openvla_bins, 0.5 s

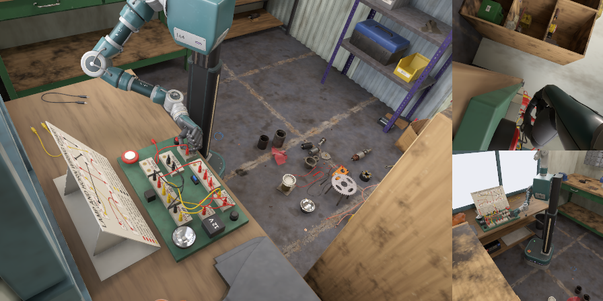R -142 5 1253, -19 90 -38, 98 17 -9, 0, tips 19 40 105, 19 51 107, 7 45 63, -10 43 56, -22 42 51. Base. Camera 1791, 14 -66 -74

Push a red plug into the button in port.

128 128 128 128 128 128 26 127 114 132 126 143 131 128 127 136 128 125 135 128 126 134 128 128 128
